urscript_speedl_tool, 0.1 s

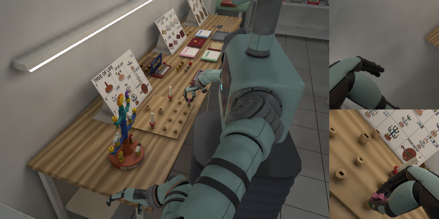R 149 863 1251, 0 100 0, -94 0 35, 8, tips 13 28 105, 18 49 106, 3 49 105. L -119 719 460, -42 91 5, 90 42 -10, 81, tips 13 10 103, 18 -89 104, 3 -90 105. Base. Camera 925, 0 60 80, 100 0 0

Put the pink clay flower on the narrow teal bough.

speedl(in_tool([0.000, 0.000, 0.000, 0.00, 0.00, 0.00]), a=5) # right
rq_move(255) # right
set_thumb([0.006, 0.016, -0.013]) # right
set_index([0.000, -0.010, -0.008]) # right
set_middle([0.000, 0.000, 0.000]) # right
speedl(in_tool([0.000, 0.000, 0.000, 0.00, 0.00, 0.00]), a=5) # left
rq_move(0) # left
set_thumb([0.000, 0.000, 0.000]) # left
set_index([0.000, 0.000, 0.000]) # left
set_middle([0.000, 0.000, 0.000]) # left
set_base([0.000, 0.000, 0.00])
